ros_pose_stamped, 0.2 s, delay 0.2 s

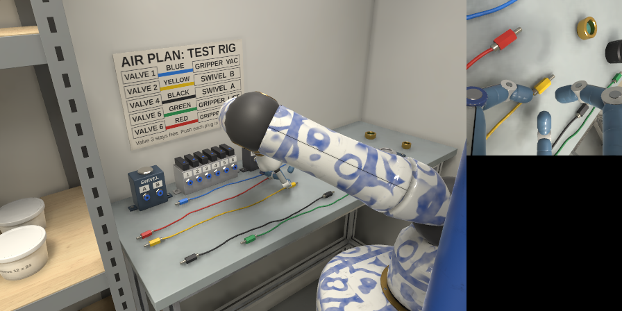R 560 0 41, 12 -57 -81, -76 -58 30, 30, tips 0 -24 133, 20 12 133, -20 12 133. Base. Camera -224 462 532, 85 -32 -41, -37 -93 -5
pose: {position: {x: 0.5599, y: 0.0003, z: 0.0408}, orientation: {x: 0.871, y: -0.386, z: 0.177, w: 0.248}}
gripper: {position: 0.0305}
thumb: {thumb_x: 0.0000, thumb_y: -0.0236, thumb_z: 0.1327}
index: {index_x: 0.0199, index_y: 0.0116, index_z: 0.1328}
middle: {middle_x: -0.0200, middle_y: 0.0116, middle_z: 0.1328}
base: {forward: 0.0000, left: 0.0000, turn_left: 0.000}

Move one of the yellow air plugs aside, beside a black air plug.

pose: {position: {x: 0.5646, y: -0.0207, z: 0.0093}, orientation: {x: 0.869, y: -0.390, z: 0.178, w: 0.246}}
thumb: {thumb_x: 0.0000, thumb_y: -0.0237, thumb_z: 0.1320}
index: {index_x: 0.0206, index_y: 0.0116, index_z: 0.1328}
middle: {middle_x: -0.0206, middle_y: 0.0116, middle_z: 0.1328}
